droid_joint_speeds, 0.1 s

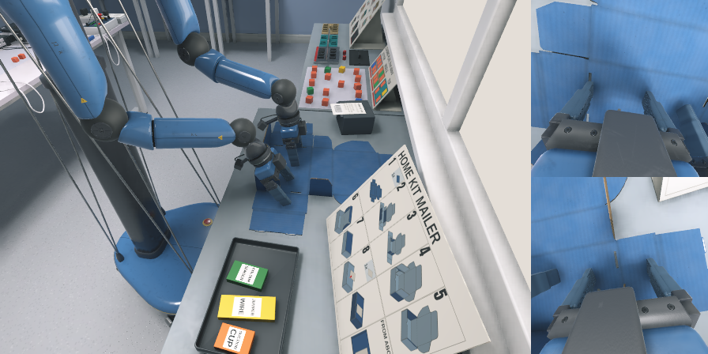R joints -24 -3 82 -15 -50 29, 492 -79 20, 53 2 -85, 3 -100 0, 94. L joints -18 8 74 -4 -72 19, 500 96 17, 19 0 -98, 1 -100 0, 90. Torso joints 756. Base. Camera 584 -739 675, -17 72 -67, 98 19 -4

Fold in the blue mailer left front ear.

[0.01, 0.08, -0.28, -0.04, 0.19, 0.06, 0.00, 0.01, 0.05, -0.04, 0.01, -0.05, 0.00, 0.04, -0.001, -0.002, -0.002, -0.01]
